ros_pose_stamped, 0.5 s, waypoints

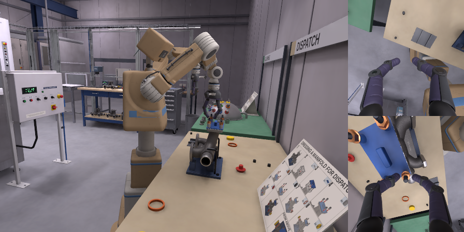R 356 -143 279, -1 -1 -100, -68 74 0, 26, tips 0 -22 146, 0 21 147. L 375 321 352, 0 0 -100, 0 -100 0, 26, tips 0 22 146, 0 -21 147. Base. Camera -31 -1230 523, 16 96 -22, 99 -15 4
right_pose: {position: {x: 0.3564, y: -0.1429, z: 0.2788}, orientation: {x: 0.363, y: -0.932, z: 0.002, w: 0.005}}
right_gripper: {position: 0.0263}
right_thumb: {thumb_x: 0.0000, thumb_y: -0.0217, thumb_z: 0.1461}
right_index: {index_x: 0.0000, index_y: 0.0212, index_z: 0.1465}
left_pose: {position: {x: 0.3754, y: 0.3205, z: 0.3524}, orientation: {x: -1.000, y: -0.001, z: 0.001, w: 0.001}}
left_gripper: {position: 0.0261}
left_thumb: {thumb_x: 0.0000, thumb_y: 0.0218, thumb_z: 0.1460}
left_index: {index_x: 0.0000, index_y: -0.0210, index_z: 0.1467}
base: {forward: 0.0000, left: 0.0000, turn_left: 0.000}

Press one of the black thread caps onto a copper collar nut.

right_pose: {position: {x: 0.3582, y: -0.1578, z: 0.3449}, orientation: {x: 0.383, y: -0.924, z: 0.002, w: 0.004}}
right_gripper: {position: 0.0266}
right_thumb: {thumb_x: 0.0000, thumb_y: -0.0221, thumb_z: 0.1462}
right_index: {index_x: 0.0000, index_y: 0.0215, index_z: 0.1465}
left_pose: {position: {x: 0.3764, y: 0.3317, z: 0.2843}, orientation: {x: -1.000, y: -0.001, z: 0.001, w: 0.002}}
left_gripper: {position: 0.0279}
left_thumb: {thumb_x: 0.0000, thumb_y: 0.0228, thumb_z: 0.1460}
left_index: {index_x: 0.0000, index_y: -0.0220, index_z: 0.1467}
